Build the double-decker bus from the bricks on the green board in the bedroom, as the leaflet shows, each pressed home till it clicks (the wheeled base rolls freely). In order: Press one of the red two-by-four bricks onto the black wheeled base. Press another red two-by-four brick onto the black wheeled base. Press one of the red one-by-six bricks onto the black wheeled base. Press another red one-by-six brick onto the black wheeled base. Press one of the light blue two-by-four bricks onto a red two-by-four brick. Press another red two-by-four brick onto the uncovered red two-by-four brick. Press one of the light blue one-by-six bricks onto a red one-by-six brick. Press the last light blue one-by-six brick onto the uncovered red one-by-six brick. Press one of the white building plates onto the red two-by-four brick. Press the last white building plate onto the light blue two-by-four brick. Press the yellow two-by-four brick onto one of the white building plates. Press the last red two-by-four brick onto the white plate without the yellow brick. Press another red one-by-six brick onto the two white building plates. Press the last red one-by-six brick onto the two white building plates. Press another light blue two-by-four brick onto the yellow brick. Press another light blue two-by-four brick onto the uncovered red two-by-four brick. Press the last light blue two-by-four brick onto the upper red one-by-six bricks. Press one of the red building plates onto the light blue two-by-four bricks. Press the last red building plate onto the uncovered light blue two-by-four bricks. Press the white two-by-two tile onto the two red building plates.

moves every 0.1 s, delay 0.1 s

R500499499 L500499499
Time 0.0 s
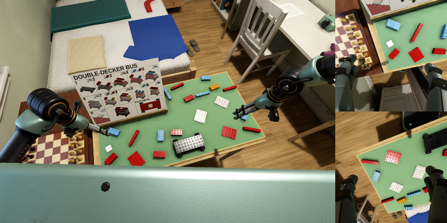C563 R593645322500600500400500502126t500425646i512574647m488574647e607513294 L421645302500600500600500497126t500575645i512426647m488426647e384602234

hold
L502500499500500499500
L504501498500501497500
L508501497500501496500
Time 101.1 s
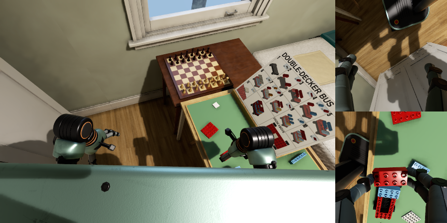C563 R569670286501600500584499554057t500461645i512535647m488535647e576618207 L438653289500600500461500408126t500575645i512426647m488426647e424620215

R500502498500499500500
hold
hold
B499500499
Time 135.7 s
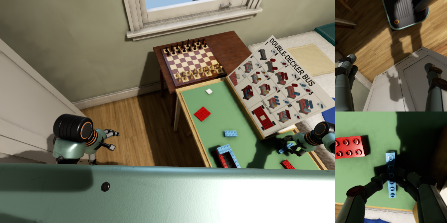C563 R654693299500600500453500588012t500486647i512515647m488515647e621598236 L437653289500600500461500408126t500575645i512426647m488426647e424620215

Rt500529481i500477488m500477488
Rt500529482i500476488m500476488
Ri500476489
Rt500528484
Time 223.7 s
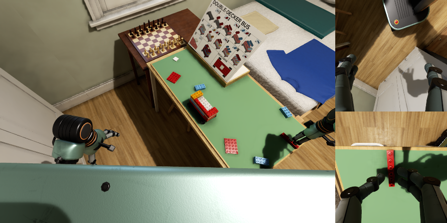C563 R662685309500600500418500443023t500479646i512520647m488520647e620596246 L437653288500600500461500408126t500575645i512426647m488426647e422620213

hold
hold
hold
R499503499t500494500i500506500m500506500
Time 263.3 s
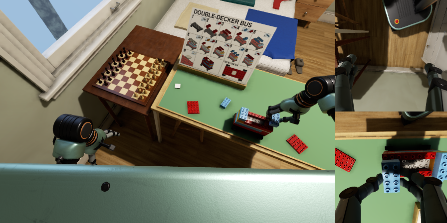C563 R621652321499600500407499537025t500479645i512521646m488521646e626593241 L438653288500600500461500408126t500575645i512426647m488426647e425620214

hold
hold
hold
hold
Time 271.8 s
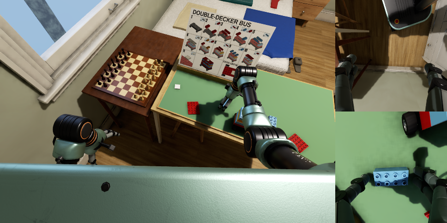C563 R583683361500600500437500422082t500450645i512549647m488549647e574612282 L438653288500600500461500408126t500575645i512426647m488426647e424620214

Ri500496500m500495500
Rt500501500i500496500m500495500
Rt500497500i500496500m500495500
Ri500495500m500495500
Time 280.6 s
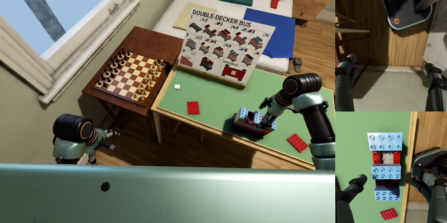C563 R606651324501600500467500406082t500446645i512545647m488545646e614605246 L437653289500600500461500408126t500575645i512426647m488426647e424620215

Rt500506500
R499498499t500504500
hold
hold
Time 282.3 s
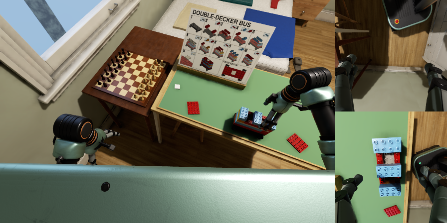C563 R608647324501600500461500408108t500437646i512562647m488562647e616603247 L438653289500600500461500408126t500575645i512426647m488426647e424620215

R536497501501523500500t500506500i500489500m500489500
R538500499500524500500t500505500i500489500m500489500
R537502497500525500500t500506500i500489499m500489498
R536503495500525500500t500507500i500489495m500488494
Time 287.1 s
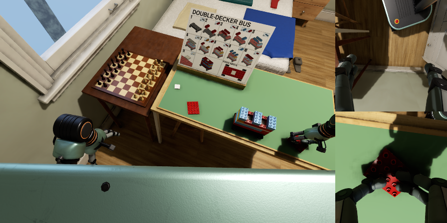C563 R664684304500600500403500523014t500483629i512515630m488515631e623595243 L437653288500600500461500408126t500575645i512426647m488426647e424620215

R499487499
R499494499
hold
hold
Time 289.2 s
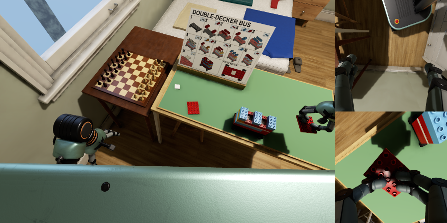C563 R652651317500600500446500584014t500483629i512515630m488515631e633578241 L437653289500600500461500408126t500575645i512426647m488426647e424620215

R480491508500530500500
R479493507500530500500
R480494507500530500500
R479495506500530500500
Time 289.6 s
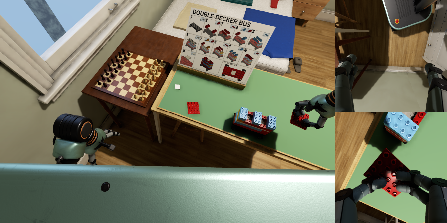C563 R644648320500600500486500599014t500483629i512515630m488515631e632582243 L437653289500600500461500408126t500575645i512426647m488426647e424620215

R478496505500531500500
R477497503499531500500
R478497502499531500500
R478498502500530500500
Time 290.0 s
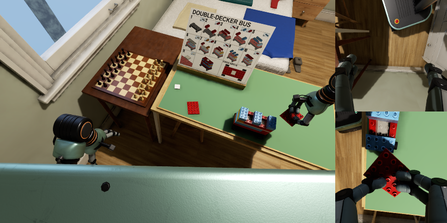C563 R636647322500600499524501597014t500483629i512515630m488515631e630585244 L437653289500600500461500408126t500575645i512426647m488426647e424620215

R477499501500530500500
R476500499500529500500
R477501498500530499500
R477502496500529499500
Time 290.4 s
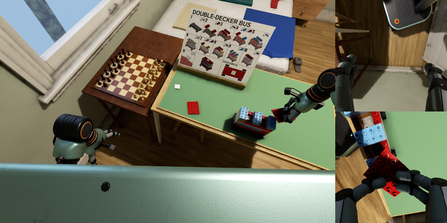C563 R626647323499600499566501575014t500483629i512515630m488515631e626591244 L437653289500600500461500408126t500575645i512426647m488426647e424620215

R479503495500526500500
R481504495500522500500
R485505495500518500500
R490506496500512500500
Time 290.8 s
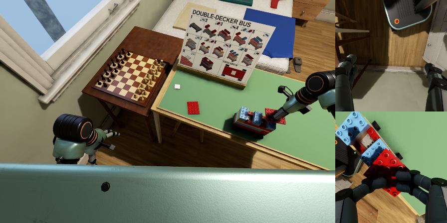C563 R619649322500600499586501551014t500483629i512515630m488515631e624594243 L437653289500600500461500408126t500575645i512426647m488426647e424620215

R494505498500507500500
R497503499
hold
hold
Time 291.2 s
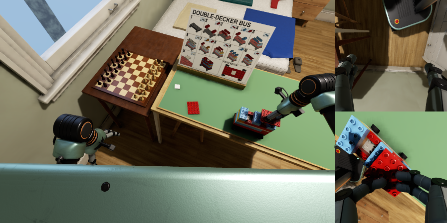C563 R616651321500600499592501540014t500483629i512515630m488515631e622597243 L437653289500600500461500408126t500575645i512426647m488426647e424620215

R499499498
hold
R499500499
R499504499
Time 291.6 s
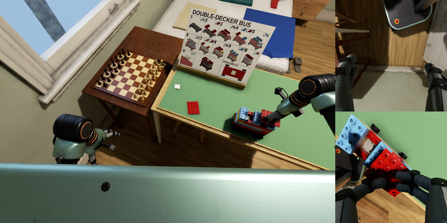C563 R616651321500600499592501540014t500483629i512515630m488515631e622597243 L437653289500600500461500408126t500575645i512426647m488426647e424620215

R499509498500500499500
R499510498
R499506499
R500502499
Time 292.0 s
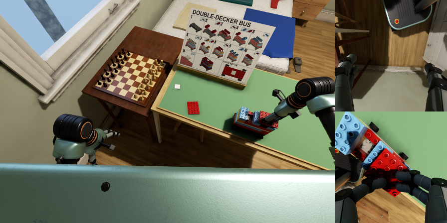C563 R616655321500600499592500540014t500483629i512515630m488515631e620599242 L437653289500600500461500408126t500575645i512426647m488426647e424620215

hold
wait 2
R499499500
R499500500
R499501500
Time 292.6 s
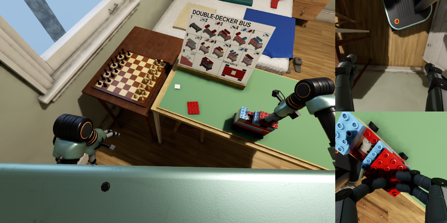C563 R616655321501600499592500540014t500483629i512515630m488515631e620599242 L437653289500600500461500408126t500575645i512426647m488426647e424620215

R500502499
R500502499
R500502499
hold
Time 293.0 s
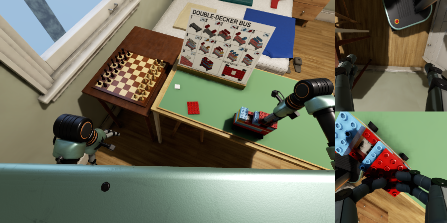C563 R616656321500600499592500540015t500483629i512515630m488515631e619600243 L438653289500600500461500408126t500575645i512426647m488426647e424620215

hold
hold
hold
hold
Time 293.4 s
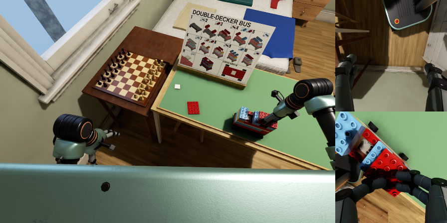C563 R616656321500600499592500540015t500483629i512515630m488515630e619600243 L438653289500600500461500408126t500575645i512426647m488426647e424620215

R500505499
R500508499
R500511499
R501514499
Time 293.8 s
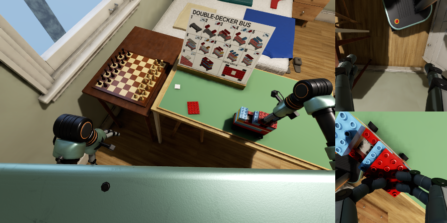C563 R617657322501600499592500540015t500483629i512515630m488515630e619601243 L438653289500600500461500408126t500575645i512426647m488426647e425620215

R501517498
R502519498
R502519498
R502521498
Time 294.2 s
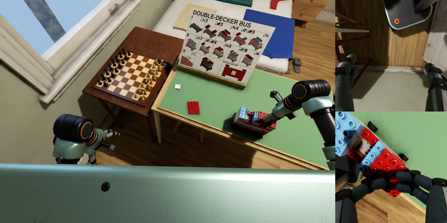C562 R617658323501600500592499540015t500483628i512516629m488515629e619602244 L438653289500600500461500408126t500575645i512426647m488426647e425620216

R502522498
hold
hold
hold
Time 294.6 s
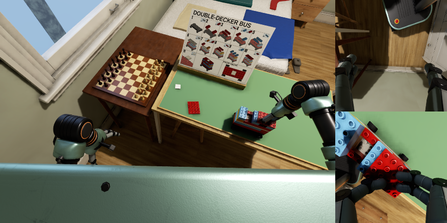C562 R617658323501600500592499540015t500483627i512516629m488516629e619602245 L438653289501600500461500408126t500575645i512426647m488426647e426620216

R504517498
R503512498
R503507498
R502503498
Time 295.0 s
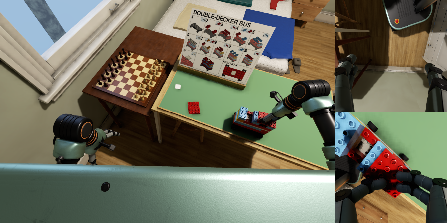C562 R617658323501600500592499540015t500483627i512516629m488516629e619602244 L438653289500600500461500408126t500575645i512426647m488426647e425620216

hold
R500503499
hold
hold
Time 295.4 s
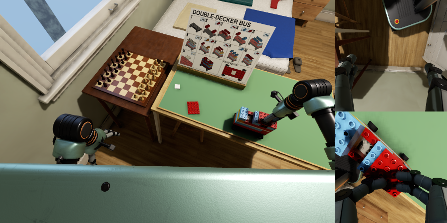C563 R616657322501600499592500540015t500484628i512516630m488516630e619601243 L438653289500600500461500408126t500575645i512426647m488426647e424620215

hold
hold
R500502499t500502499i500498499m500498499
R500500499t500500499i500499500m500499500
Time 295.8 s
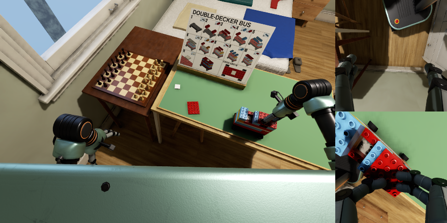C563 R616657322501600499592500540015t500484628i512516630m488515630e619601243 L438653289500600500461500408126t500575645i512426647m488426647e424620215

Rt500499500i500501500m500501500
R500498499
R499491500
R497484503
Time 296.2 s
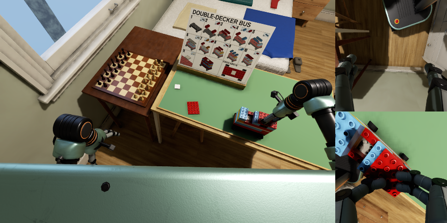C563 R616657321501600499592500540016t500483628i512516630m488516630e619600242 L437653288500600500461500408126t500575645i512426647m488426647e424620215

R487484516500498500500t500499501
R474489530500495500500i500500501
R463496537500493500500
R457501537500493500500
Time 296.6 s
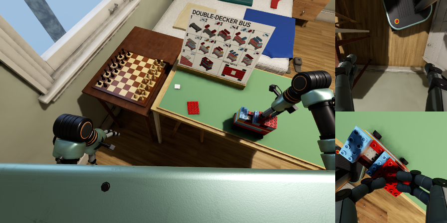C563 R611652328500600499590500543017t500482629i512517630m488516630e613605250 L437653289500600500461500408126t500575645i512426647m488426647e424620215

R455505531500493500500
R453507527501493500500
R452510522501493499500
R451511518501493499500
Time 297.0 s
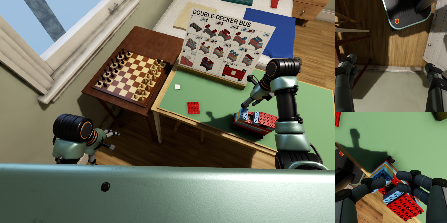C563 R594654341500600499586501552017t500482629i512516631m488516630e591615265 L438653288500600500461500408126t500575645i512426647m488426647e424620214

R447513514501493500500
R448515510501494500500
R451521504500494500500
R457527500500495500500
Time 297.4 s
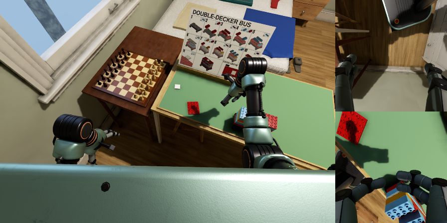C563 R571661348500600500580500560017t500482629i512516631m488516630e566619271 L438653288500600500461500408126t500575645i512426647m488426647e424620214

R474534498
R491537498501499500500
R500532498
R501521499
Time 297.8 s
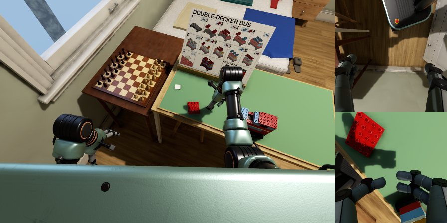C563 R562675348501600499577500563017t500482629i512516631m488516630e560620269 L438653288500600500461500408126t500575645i512426647m488426647e425620214

R501508499
R500502499
hold
hold
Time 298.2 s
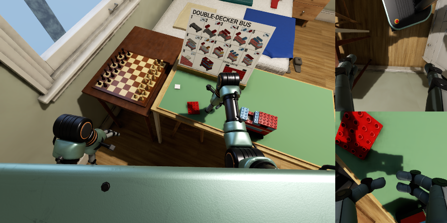C563 R561678348500600500577500563017t500482629i512516631m488516630e560621268 L438653288500600500461500408126t500575645i512426647m488426647e424620214

hold
hold
R501499500
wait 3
B500502505
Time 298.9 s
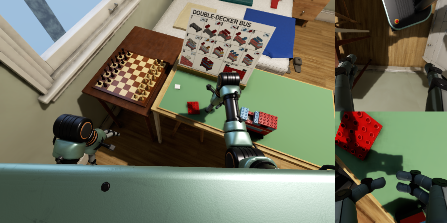C563 R562678348500600500577500563017t500482629i512516631m488516630e560620269 L438653288500600500461500408126t500575645i512426647m488426647e424620214

B501510519
R500499499 B501518536
B502523545
B502521540
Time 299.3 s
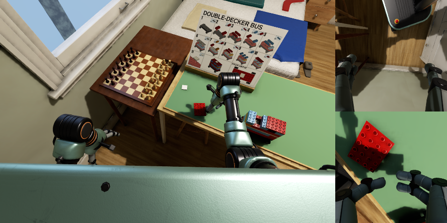C563 R561679348500600500577500563017t500482629i512516631m488516630e560620268 L437653288500600500461500408126t500575645i512426647m488426647e424620216

B501513525
hold
hold
hold
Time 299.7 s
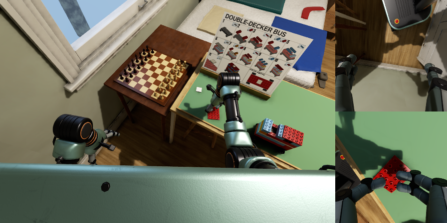C563 R562678348501600500577500563017t500482629i512516631m488516630e561621269 L438653288500600500461500408126t500575645i512426647m488426647e426620214

hold
hold
hold
hold
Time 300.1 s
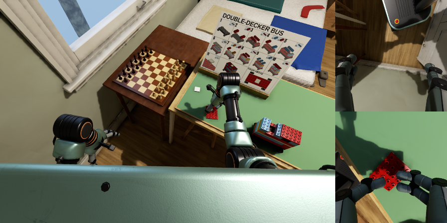C563 R562678348500600500577500563017t500482629i512516631m488516630e560620269 L438653288500600500461500408126t500575645i512426647m488426647e425620214

hold
hold
hold
R499510499
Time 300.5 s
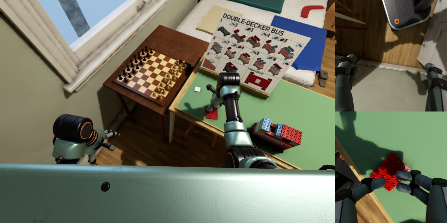C563 R562678348500600500577500563017t500482629i512516631m488516630e560620269 L437653288500600500461500408126t500575645i512426647m488426647e424620214

R498519498
R499518498
R500510499
R501506499
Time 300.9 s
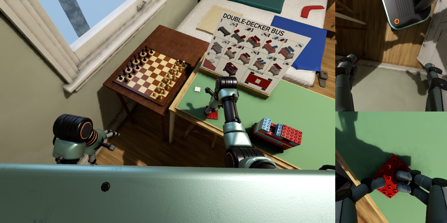C563 R561685348500600500577500563017t500482629i512516631m488516630e560620269 L438653288500600500461500408126t500575645i512426647m488426647e424620214

R500505499
R500503499
Ri500501500
hold
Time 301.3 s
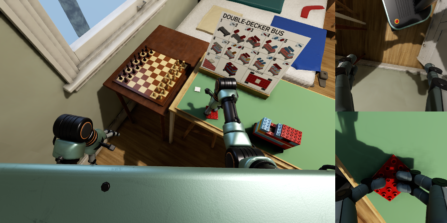C563 R561686348500600500577500563017t500482629i512516631m488516630e560620269 L438653288500600500461500408126t500575645i512426647m488426647e424620215

Rt500499501
Rt500503501i500496500m500496500
Rt500504501
Rt500504501i500495500m500498500
R500502499t500500499i500499500m500499500
Rt500502498i500498498m500498498
Rt500504497i500496497m500496497
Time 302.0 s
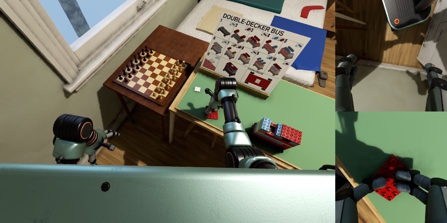C563 R562686348500600500577500563015t500484629i512515631m488515631e560620269 L438653289500600500461500408126t500575645i512426647m488426647e424620215

Ri500497498m500497498
hold
R500500498i500496499
R500498498
R500494499
R500487499
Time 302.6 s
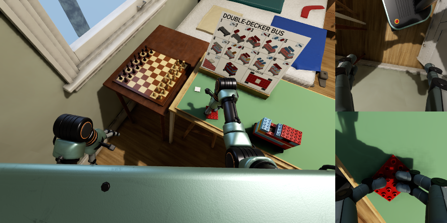C563 R561685348500600500577500563015t500483629i512515631m488515630e560620268 L438653288500600500461500408126t500575645i512426647m488426647e424620214

R500483499
R500488499
R500495499
hold
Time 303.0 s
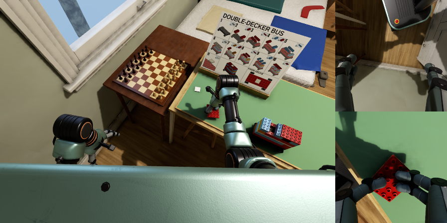C563 R561681348500600500577500563015t500483629i512515631m488515630e560621268 L438653288500600500461500408126t500575645i512426647m488426647e424620214

hold
R500494499
R500488499
R502480498500499500500
R505475496500497500500
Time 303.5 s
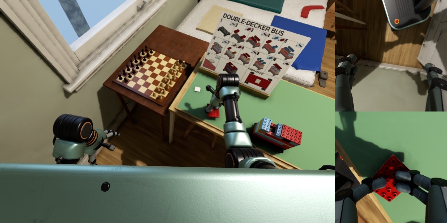C563 R561679348500600500577500563015t500483629i512515631m488515630e560621268 L438653288500600500461500408126t500575645i512426647m488426647e424620214

R513471492500493500500
R520470488500488501500
R526472484500485501500
R528476482499483500500
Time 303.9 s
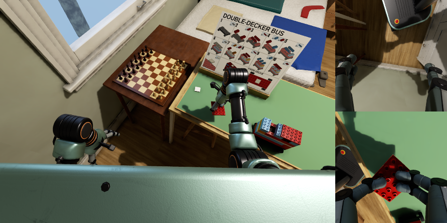C563 R566668345500600500571500570015t500483629i512515631m488515630e564621266 L438653288500600500461500408126t500575645i512426647m488426647e425620214

R529482481499482500500
R530484482500482500500
R532485481500481501500
R532487481500481501500
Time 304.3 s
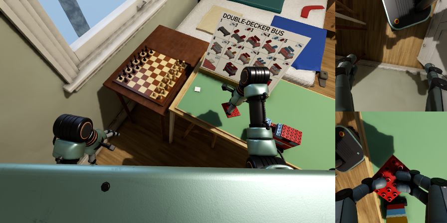C563 R578660338500600500551500586014t500483629i512515631m488515630e577621261 L438653288500600500461500408126t500575645i512426647m488426647e424620214

R532488480499481500500
R532489480500481500500
R532490480500481500500
R532491481500481501500
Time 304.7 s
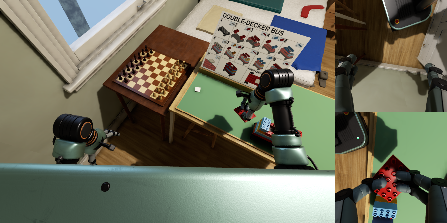C563 R591655330499600500526500597014t500483629i512515631m488515630e595617254 L438653288500600500461500408126t500575645i512426647m488426647e424620214

R532492481500481501500
R533492480500481500500
R531493480500482500500
R529494482500482501500
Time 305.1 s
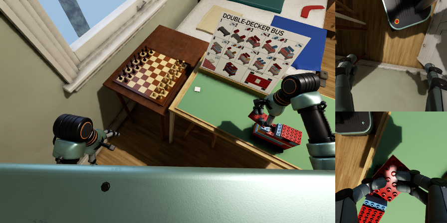C563 R604652323499600500499500600014t500483629i512515631m488515630e614605245 L437653288500600500461500408126t500575645i512426647m488426647e424620215

R525496484500485501500
R520498487500488500500
R513500491500492500500
R508501494500495500500
